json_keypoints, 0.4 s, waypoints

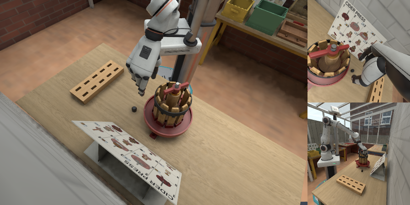R 269 504 238, -11 -13 -99, 64 75 -17, 44, tips 21 28 176, 21 126 178, 9 62 106, -14 57 94, -30 55 84. Base. Camera 383 941 783, -18 -51 -84, -98 20 8
{"arm": {"points": [281.9, 519.8, 356.3, 248.2, 479.9, 243.6, 289.5, 528.1, 232.6], "thumb": [21.1, 28.2, 176.5], "index": [21.4, 125.9, 177.9], "middle": [8.8, 61.9, 105.7], "ring": [-13.9, 57.1, 94.2], "little": [-30.0, 55.1, 84.3]}, "base": [0.0, 0.0, 0.000]}

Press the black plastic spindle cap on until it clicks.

{"arm": {"points": [302.9, 511.2, 305.4, 285.0, 475.7, 189.1, 307.4, 523.9, 183.2], "thumb": [21.4, 30.1, 176.5], "index": [21.4, 106.1, 178.1], "middle": [8.1, 61.9, 105.3], "ring": [-14.2, 57.2, 94.4], "little": [-30.4, 55.0, 84.3]}, "base": [-0.1, 0.0, 0.000]}
